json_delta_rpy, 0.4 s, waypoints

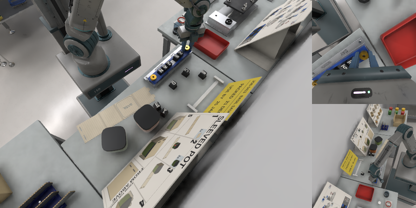R 330 386 47, -1 0 -100, 38 92 0, 27. Camera 676 -112 670, -31 27 -91, 65 76 1

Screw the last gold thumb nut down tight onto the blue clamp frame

{"arm": {"position": {"x": 0.0, "y": 0.2, "z": -0.1}, "rotation": {"roll": -0.1, "pitch": 0.0, "yaw": -18.8}, "grip": 0.14}}
